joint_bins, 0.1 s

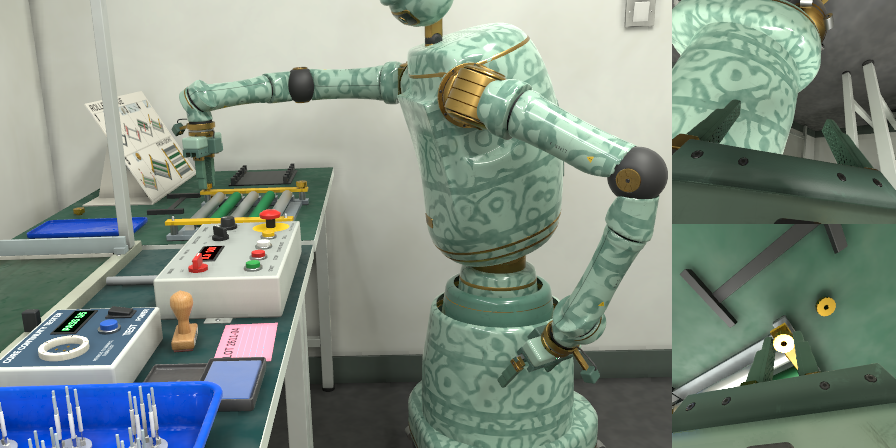R joints 108 31 -94 63 126 -106 94, 668 -256 821, -1 0 -100, -49 -87 1, 26. L joints -49 43 -19 96 141 -21 30, 28 258 485, 23 -59 -77, 93 37 -1, 110. Torso joints 166. Base. Camera 547 1545 1165, -11 -96 -25, -99 12 -4

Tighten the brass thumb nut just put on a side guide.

132 128 121 128 131 133 172 41 128 128 128 128 128 128 128 255 128 128 128 128
